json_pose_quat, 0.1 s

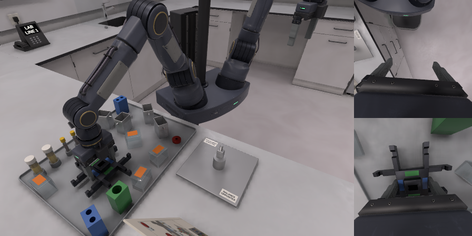R 212 -645 937, -1 0 -100, -35 94 0, 78. L 356 124 1226, 0 0 -100, 0 100 0, 110. Base. Camera 706 -691 1471, -64 46 -62, 60 80 -2
{"right": {"position": [0.212, -0.645, 0.937], "rotation": [0.003, 0.177, -0.984, 0.000], "gripper": 0.078}, "left": {"position": [0.356, 0.124, 1.226], "rotation": [0.001, 0.000, -1.000, -0.001], "gripper": 0.110}, "base": [0.000, 0.000, 0.000]}

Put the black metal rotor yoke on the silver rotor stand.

{"right": {"position": [0.212, -0.645, 0.977], "rotation": [0.003, 0.177, -0.984, 0.001], "gripper": 0.068}, "left": {"rotation": [0.001, 0.000, -1.000, 0.000]}}
